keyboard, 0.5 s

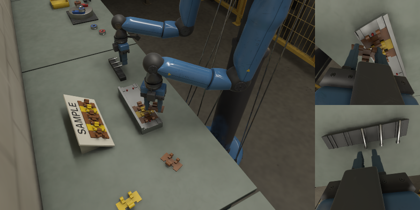R -185 748 1075, 0 100 0, -45 0 89, 24. L -14 706 679, 0 100 0, -97 0 22, 43. Base. Camera 797, 0 71 70, 100 0 0

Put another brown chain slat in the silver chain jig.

L> a37 f1 w53 q20 x10
